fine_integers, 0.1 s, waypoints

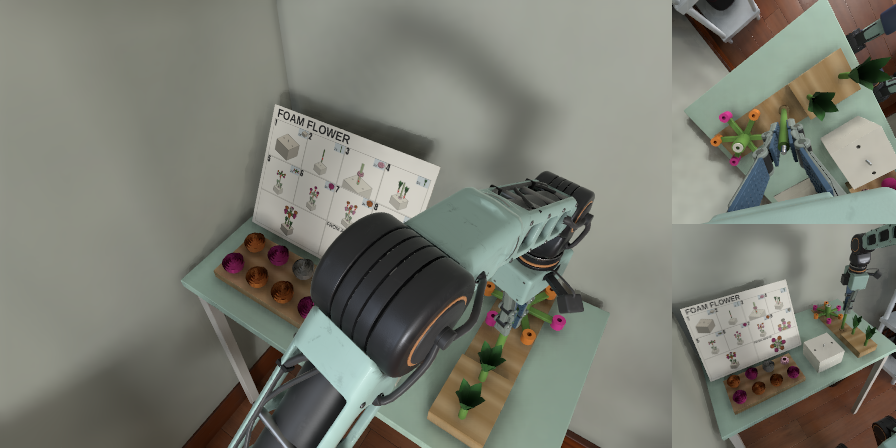R 572 -122 137, 0 0 -100, -94 34 0, 12. Base. Camera 84 -157 842, 53 43 -73, 58 -81 -6
57243,-12218,13714,-18040,25707,-58,1247,0,0,0

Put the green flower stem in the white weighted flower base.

57160,-12100,15893,-17930,25820,-39,15,-46,-52,0
